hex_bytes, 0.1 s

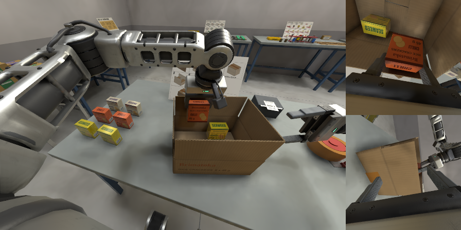R 351 273 238, -97 24 2, -24 -97 0, 110. L 94 257 343, 0 94 34, -100 0 2, 74. Base. Head 18 42. Camera 451, 0 67 74, 100 0 0

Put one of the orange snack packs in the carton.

8008008008008008000038697FF93280080080069D800800800800800
